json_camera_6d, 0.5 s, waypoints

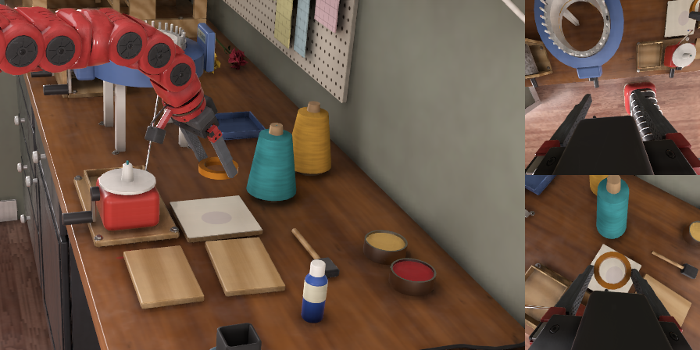R -84 -22 1516, 29 65 70, 70 35 -62, 70. L -366 -367 1636, -7 90 43, 33 42 -84, 80. Camera 756, 7 -90 -43
{"right": {"position": [-0.084, -0.022, 1.516], "rotation": [0.652, -0.671, 0.353, 0.699, 0.352, -0.622], "gripper": 0.070}, "left": {"position": [-0.366, -0.367, 1.636], "rotation": [0.942, -0.084, 0.326, 0.330, 0.424, -0.843], "gripper": 0.080}}

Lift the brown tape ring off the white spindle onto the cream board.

{"right": {"position": [-0.088, 0.023, 1.537], "rotation": [0.654, -0.669, 0.353, 0.697, 0.350, -0.626], "gripper": 0.056}, "left": {"position": [-0.369, -0.322, 1.658], "rotation": [0.941, -0.085, 0.327, 0.331, 0.425, -0.842], "gripper": 0.080}}
